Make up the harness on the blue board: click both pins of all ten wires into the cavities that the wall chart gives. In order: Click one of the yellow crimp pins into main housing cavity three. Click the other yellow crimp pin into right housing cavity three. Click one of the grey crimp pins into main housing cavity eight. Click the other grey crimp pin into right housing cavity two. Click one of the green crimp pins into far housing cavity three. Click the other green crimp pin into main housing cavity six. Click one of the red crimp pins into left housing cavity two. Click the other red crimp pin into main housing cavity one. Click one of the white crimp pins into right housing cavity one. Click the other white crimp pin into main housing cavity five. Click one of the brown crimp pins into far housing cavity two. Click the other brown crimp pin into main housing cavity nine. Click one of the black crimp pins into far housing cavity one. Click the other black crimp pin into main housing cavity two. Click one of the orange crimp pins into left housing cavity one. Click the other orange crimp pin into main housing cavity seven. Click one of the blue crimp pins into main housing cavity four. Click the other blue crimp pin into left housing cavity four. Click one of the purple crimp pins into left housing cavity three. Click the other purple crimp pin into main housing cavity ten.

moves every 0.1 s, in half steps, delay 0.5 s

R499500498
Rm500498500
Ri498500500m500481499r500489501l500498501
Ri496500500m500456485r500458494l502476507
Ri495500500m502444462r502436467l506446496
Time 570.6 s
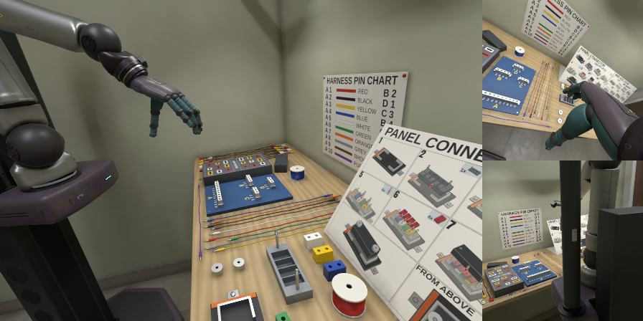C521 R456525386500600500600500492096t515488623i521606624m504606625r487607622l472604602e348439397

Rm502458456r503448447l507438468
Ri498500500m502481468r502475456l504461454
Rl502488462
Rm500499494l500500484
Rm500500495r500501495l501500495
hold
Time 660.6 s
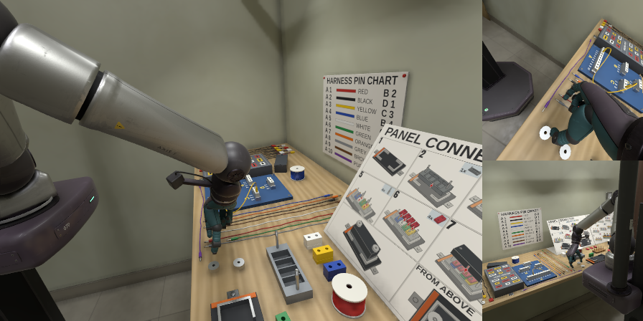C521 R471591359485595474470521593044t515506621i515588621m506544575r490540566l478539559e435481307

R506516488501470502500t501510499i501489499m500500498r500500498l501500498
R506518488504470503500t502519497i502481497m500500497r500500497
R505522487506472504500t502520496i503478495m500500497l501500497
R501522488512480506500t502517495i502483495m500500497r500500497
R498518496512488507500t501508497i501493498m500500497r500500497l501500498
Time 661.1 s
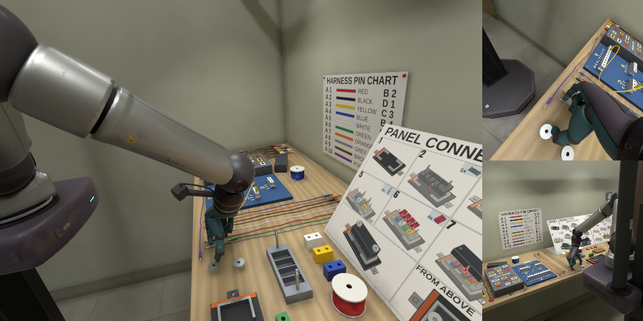C521 R472596358487595473463520591041t515509619i515585619m506543574r490540566l478539559e438485307

R496514500513496509500t499487494i498514493m500500503r500500502l500500502
R496512502512498507500t499490494i499509493r500500505l500500502
R495512504512500507500t499487493i498516492
R496508506512500507500t500496495i499506496r500500502l500500502
R494506507510500506500t500499497i499504499
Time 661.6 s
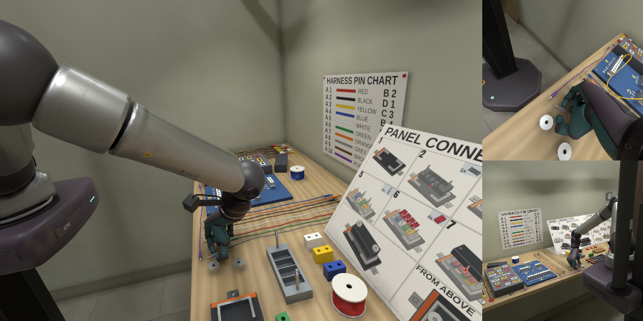C521 R473599357489596476447514583005t517532614i518561613m506543570r490540562l479540556e441491307

R494504507510500506500t500507499i500493501m500500499r500500498l501500500
R493504508t500512498i501487500m500500497r500500497l501500497
R494504510t501515497i502485498r500500497
R494504510t501515497i502488497m500500497r500500497
R494502510t501511498i502491498m500500497r500500497l500500498
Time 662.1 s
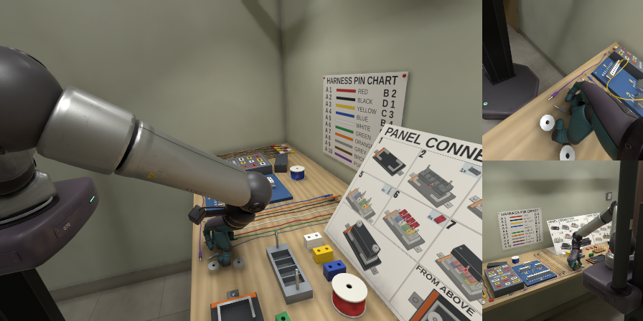C521 R472602357483597485445504584024t517521605i517576604m506543574r490540566l479539559e442497304

R494500507t501508499i501494499m500500497r500500497l500500498
R495500509t500506498i500495499m500500497r500500497l500501498
R495500509t501508497i501493498m500500497r500501497l501501498
R494500510i501493497m500500497l500501498
R494500510t501512494i502488495m500500497r500501497l500501498
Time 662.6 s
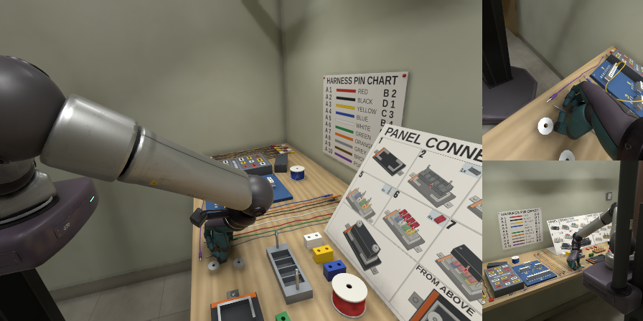C521 R472602359481597488445500584000t518536602i519559603m506543570r490540562l479539556e443499303

R494502510t501513494i502487494l500501498
R494502510t501513493i502486493m500501498r500501498
R493502508
R493504508t501514492m500501499r499502499
Rm500501499
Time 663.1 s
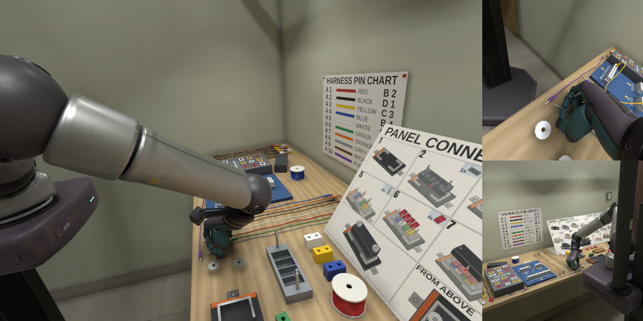C521 R471602361481597488445500584000t519540603i519558604m506543565r490541558l479541553e443499304

hold
hold
hold
hold
R496498502
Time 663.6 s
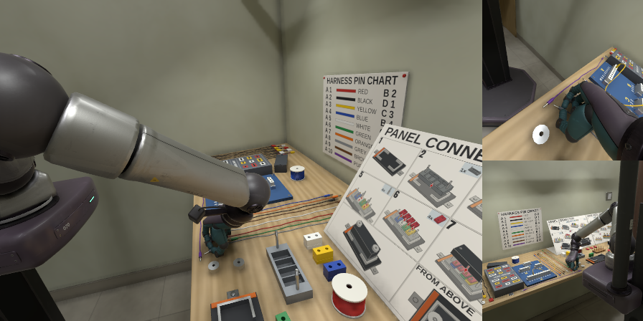C521 R470602362481597488445500584000t518540604i519556605m507544563r490542556l479542551e443499304

R496490502
R496482502
R498474501
R500468500t502513493i503486490
R500466500
R498474501
R497484499
